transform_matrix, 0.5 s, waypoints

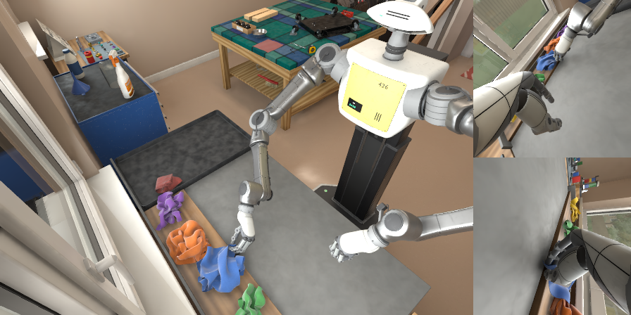R 790 -12 26, 69 -12 -71, 17 98 0, 9, tips 16 36 134, 25 62 135, 6 61 135, -11 58 132. L 552 294 162, 0 0 -100, -82 57 0, 23, tips 14 -23 134, 17 -79 136, 7 -47 80, -11 -44 72. Base. Camera 1027 448 1061, -37 -59 -72, -81 59 -7
right matrix: -0.698 0.174 0.694 0.790 0.123 0.985 -0.122 -0.012 -0.705 0.000 -0.709 0.026; gripper: 0.009; thumb: 0.016 0.036 0.134; index: 0.025 0.062 0.135; middle: 0.006 0.061 0.135; ring: -0.011 0.058 0.132
left matrix: -0.574 -0.819 -0.002 0.552 -0.819 0.574 -0.002 0.294 0.003 0.001 -1.000 0.162; gripper: 0.023; thumb: 0.014 -0.023 0.134; index: 0.017 -0.079 0.136; middle: 0.007 -0.047 0.080; ring: -0.011 -0.044 0.072
base: 0.000 0.000 0.000

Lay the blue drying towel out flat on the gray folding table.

right gripper: 0.000; thumb: 0.018 0.042 0.134; index: 0.025 0.052 0.135; middle: 0.007 0.052 0.135; ring: -0.011 0.052 0.132
left matrix: -0.574 -0.819 -0.002 0.552 -0.819 0.574 -0.002 0.294 0.003 0.000 -1.000 0.162; gripper: 0.024; middle: 0.006 -0.047 0.081; ring: -0.011 -0.044 0.071
